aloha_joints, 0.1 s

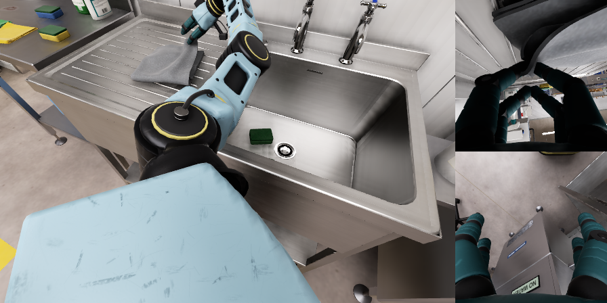R joints 145 54 -126 110 -59 91 136, 418 -242 1033, 0 0 -100, 0 100 0, 112, tips 19 -66 131, 19 66 131, -19 66 131, -19 -66 131. L joints 76 44 65 41 82 82 143, 207 830 968, -58 44 -68, -69 -71 13, 1, tips 17 9 132, 19 -9 132, -19 -5 132, -19 5 132. Torso joints 610. Camera 78 71 1301, 20 56 -80, 94 -34 0
[1.325, 0.764, 1.140, 0.708, 1.427, 1.426, 2.492, 0.01, 0.017, 0.009, 0.132, 0.019, -0.009, 0.132, -0.019, -0.005, 0.132, -0.019, 0.005, 0.132, 2.522, 0.945, -2.201, 1.917, -1.031, 1.588, 2.375, 1.00, 0.019, -0.066, 0.131, 0.019, 0.066, 0.131, -0.019, 0.066, 0.131, -0.019, -0.066, 0.131, 0.610]

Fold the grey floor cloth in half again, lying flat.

[1.312, 0.776, 1.155, 0.670, 1.433, 1.413, 2.528, 0.00, 0.018, -0.008, 0.124, 0.019, 0.015, 0.119, -0.019, 0.016, 0.119, -0.019, -0.016, 0.119, 2.522, 0.944, -2.201, 1.917, -1.032, 1.588, 2.375, 1.00, 0.019, -0.066, 0.131, 0.019, 0.066, 0.131, -0.019, 0.066, 0.131, -0.019, -0.066, 0.131, 0.610]
